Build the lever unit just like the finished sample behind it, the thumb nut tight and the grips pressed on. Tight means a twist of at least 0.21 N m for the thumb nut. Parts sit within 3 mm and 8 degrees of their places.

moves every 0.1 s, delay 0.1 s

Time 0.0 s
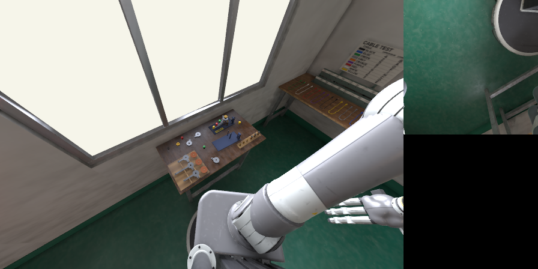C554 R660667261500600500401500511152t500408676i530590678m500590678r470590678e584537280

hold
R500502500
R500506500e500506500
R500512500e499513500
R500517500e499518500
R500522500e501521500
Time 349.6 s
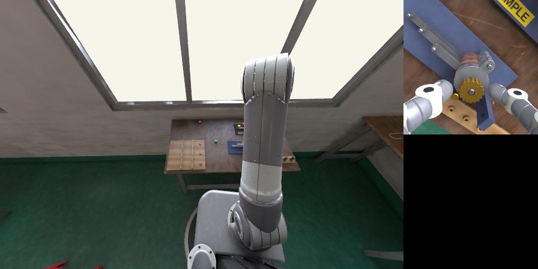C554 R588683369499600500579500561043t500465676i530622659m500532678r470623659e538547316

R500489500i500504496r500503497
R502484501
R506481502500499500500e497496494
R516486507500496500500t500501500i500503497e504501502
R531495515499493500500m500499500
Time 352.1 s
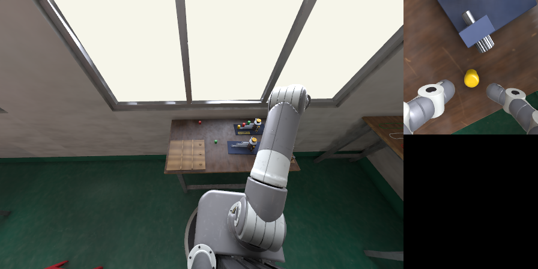C554 R637697392500600500557500582038t500468676i530625657m500530678r470625657e573579335

R500512501
R500514500t500505499i500498502m500494499r500498502
R500514500t500501500i500499500m500499500r500501500e499510505
R500511500i500499500e498508504
R499506501i500501499
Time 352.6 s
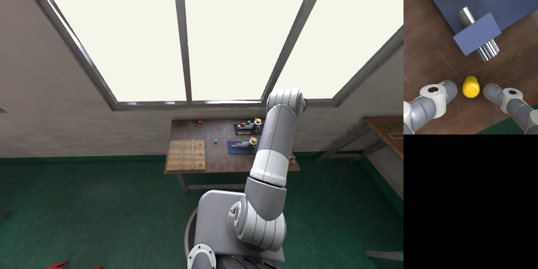C554 R637703393500600500557501582033t500471676i530623658m500527678r470625656e574583337

hold
hold
Rt500504500m500496500
Rt500505500
Rt500505500m500495500
Rt500505500m500496500
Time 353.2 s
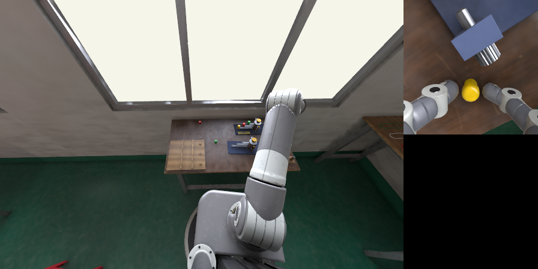C554 R637704393500600500557500582026t500474676i530625657m500524678r470624658e574583337

Rt500505500m500496500
Rt500505500m500496500
Rt500505500m500496500
Rt500501500m500499500
Rt500508497i500496503m500488495r500499501
Rt500515493i500493506m500476489r500495504
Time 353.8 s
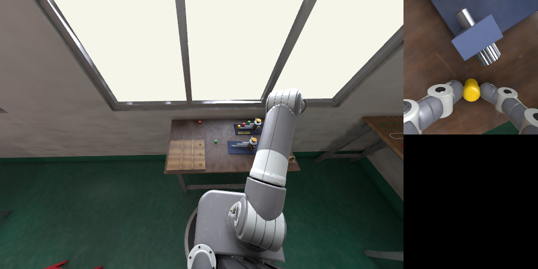C554 R637704393500600500557500582017t500479676i530624658m500520678r470624658e574583337

Rt500520491i500493506m500469485r500491507
Ri500492506r500492507
Rt500519492i500492506r500492506
Ri500492506r500492506
Ri500492505r500492505
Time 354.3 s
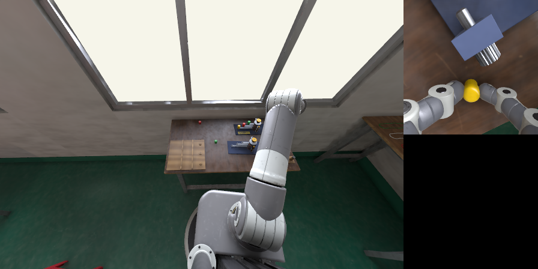C554 R637704393500600500557500582015t500481675i530612667m500519677r470612667e574583337

Ri500492505r500492505
R500496500i500492505r500494504
R499491499i500492505r500493504
R499483499
R499475499i500496502r500498501
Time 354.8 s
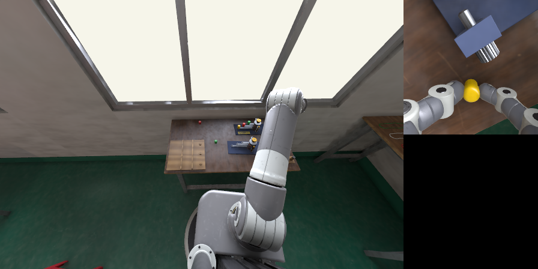C554 R637700393500600500557500582015t500481675i530600674m500519677r470601674e573581336

R498468499r500498501
R497464499
R496462499i500498500
R494462497499499500500
R485465495499496500500i500497501r500499500
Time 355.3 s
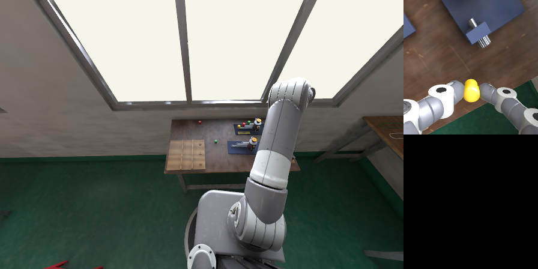C554 R635680392500600500557500582015t500481675i530596675m500519677r470599675e569569331

R475471494500494500500
R464482491500492500500r500498500
R456492489499490501500r500497501
R453497488499488501500
R452499488499488500500
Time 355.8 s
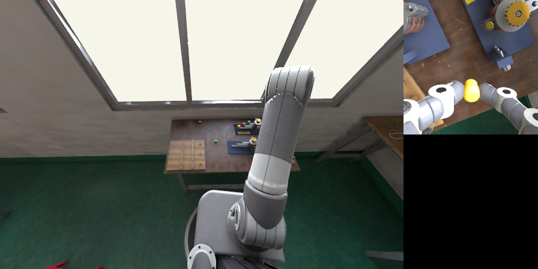C554 R615671387500600501542500591015t500481675i530595676m500519677r470596676e557554322

R452500488499489500500e474482486
R452501489499489500500
R453501489499488500500
R454501488499488501500
R453500487499489501500
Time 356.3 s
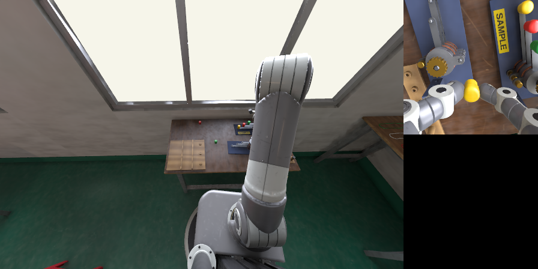C554 R588672380500600500520500598015t500481675i530595676m500519677r470596676e544544313

R453501487500489500500
R453503487500489500500
R455508488499490501500
R460519489499493501500
R467529491499495500500
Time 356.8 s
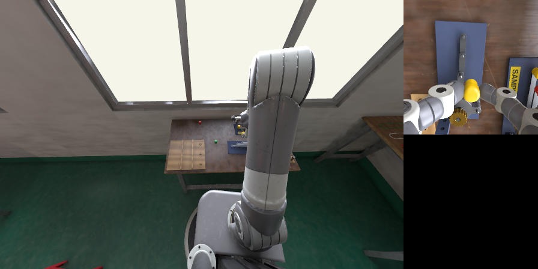C554 R563676374500600500502500600015t500481675i530595676m500519677r470596676e536540306

R475532493
R482529495
R489522496e493508510
R493513498
R496505499
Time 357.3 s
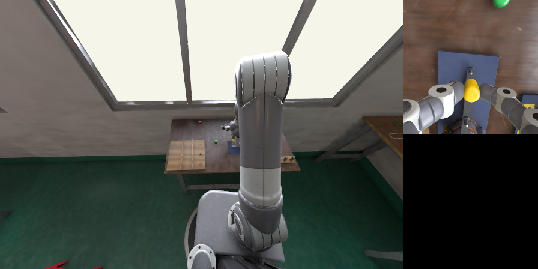C554 R554690371500600499500501600015t500481675i530595676m500519677r470596676e532545312

hold
hold
R501501500
R501502500
R500504500
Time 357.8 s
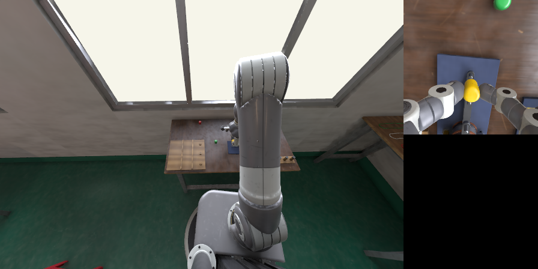C554 R554691371500600499500501600015t500481675i530595676m500519677r470596676e532545313

R500506500
R501508500
R501508500501500500500
R501508500
R501507499
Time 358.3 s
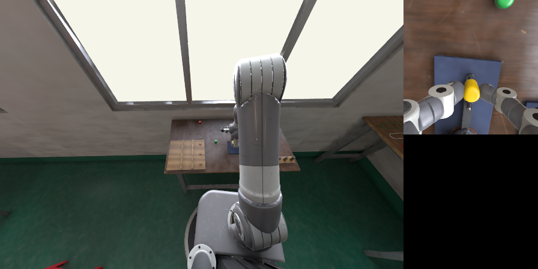C554 R554695371500600500500500600015t500481675i530595676m500519677r470596676e533547315

hold
R500502500
hold
hold
R500500500
hold
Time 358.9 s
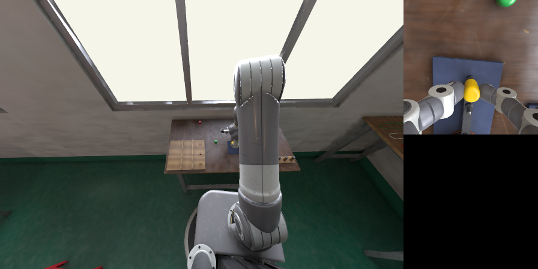C554 R554696371500600500500500600015t500481675i530595676m500519677r470596676e533547316

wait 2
R500501499
hold
R499501499
R499502499
R500503500
R501503500
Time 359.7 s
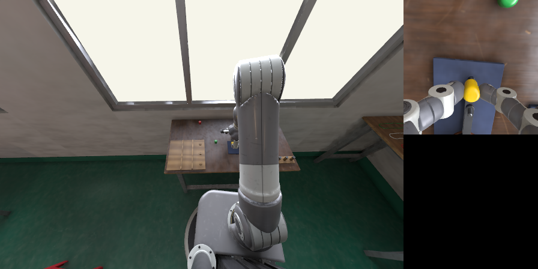C554 R554697371500600500500500600014t500481675i530595676m500519677r470596676e533548317

R501502500
R500502500
hold
R500501500
hold
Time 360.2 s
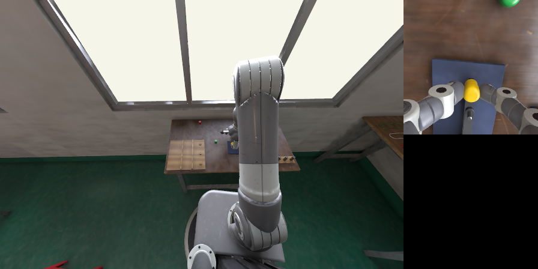C554 R554698371500600500500500600014t500481675i530595676m500519677r470596676e533548317

hold
R501501500
hold
R500501500
R500502500
R500503500
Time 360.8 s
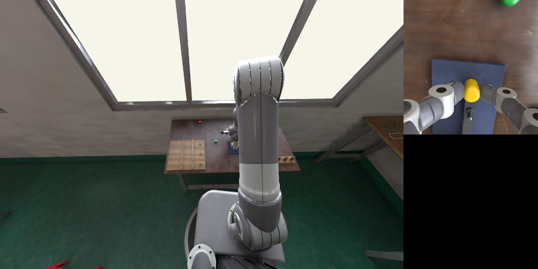C554 R554699371500600500500500600014t500481675i530595676m500519677r470596676e533549318

R500503500
R500503500
R500504500
R501505500
hold
R501506500
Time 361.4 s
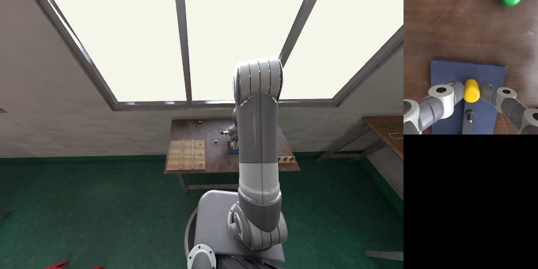C554 R554700371500600500500500600014t500481675i530595676m500518677r470596676e533549319

hold
hold
hold
R500507499
hold
R501508500
R501509500
hold
R501509499
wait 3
R501508500
R501506500
R500504499
R500503499
R500501499
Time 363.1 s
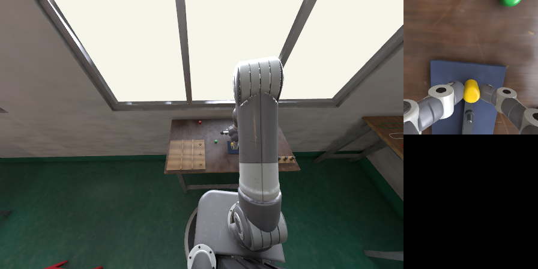C554 R554700371500600500500500600014t500481675i530595676m500518677r470596676e533549318

R500499499
R501498499
R500497499
R500497499
hold
